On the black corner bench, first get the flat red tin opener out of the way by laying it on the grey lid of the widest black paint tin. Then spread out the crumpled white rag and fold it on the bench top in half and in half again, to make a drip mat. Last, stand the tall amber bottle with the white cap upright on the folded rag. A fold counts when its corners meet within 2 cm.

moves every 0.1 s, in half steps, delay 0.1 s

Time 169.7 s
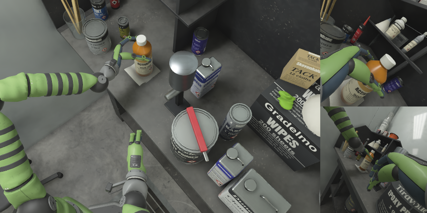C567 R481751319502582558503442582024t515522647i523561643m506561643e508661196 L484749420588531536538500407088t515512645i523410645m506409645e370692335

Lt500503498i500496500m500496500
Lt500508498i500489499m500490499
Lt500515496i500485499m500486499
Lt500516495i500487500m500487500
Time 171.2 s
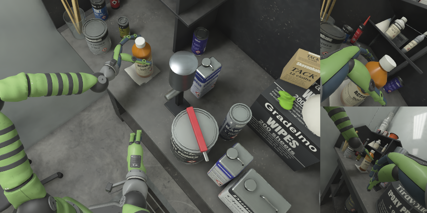C567 R481751319502582558503442582024t515522647i523561643m506561643e508661196 L484750420588531536538500407118t515527641i524391644m506391644e370692335

L475488485
L458482479
L445478474
L439474470
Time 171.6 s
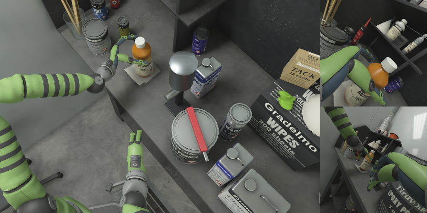C567 R481751319502582558503442582024t515522647i523561643m506561643e508661196 L480748418588531536538500408118t515527641i524391644m506391644e367690332

L438472468e476454438
L436468465
L438468466e489448427
L446470468e497452431
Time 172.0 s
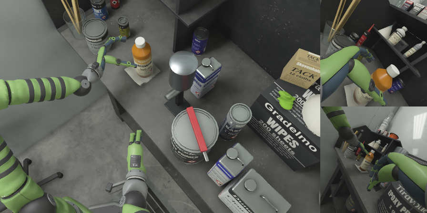C567 R481751319502582558503442582024t515522647i523561643m506561643e508661196 L468743413588531536538500408118t515527641i523391644m506391644e362681320

L454472470e502456436
L456474468e499464440
L458474471e489474446
L460476471e472488454
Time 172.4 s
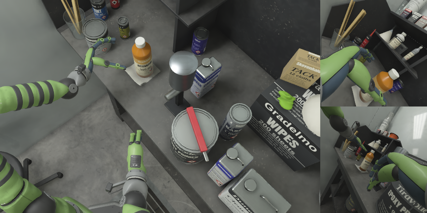C567 R481751319502582558503442582024t515522647i523561643m506561643e508661196 L457738407588531536538500408118t515527641i523391644m506391644e362671305

L465476475e462500464
L478484482e470504478
L490490489e484504490
Le496502499
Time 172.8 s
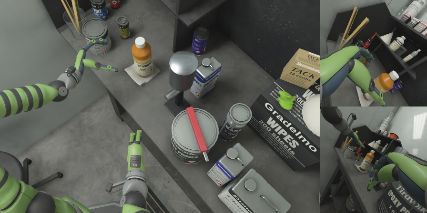C567 R481751319502582558503442582024t515522647i523561643m506561643e508661196 L452735403588531536538500408118t515527641i523391644m506391644e357671300

hold
hold
hold
hold
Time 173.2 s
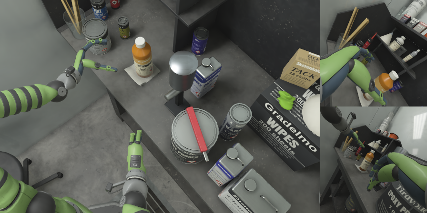C567 R481751319502582558503442582024t515522647i523561643m506561643e508661196 L452735403588531536538500407118t515527641i523391644m506391644e356671300

hold
hold
hold
hold
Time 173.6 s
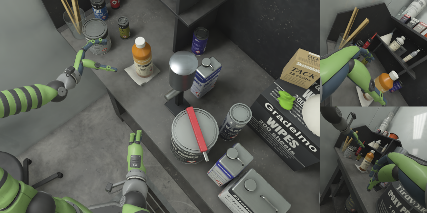C567 R481751319502582558503442582024t515522647i523561643m506561643e508661196 L452734403588531536538500407118t515527641i523391644m506391644e356671300

done
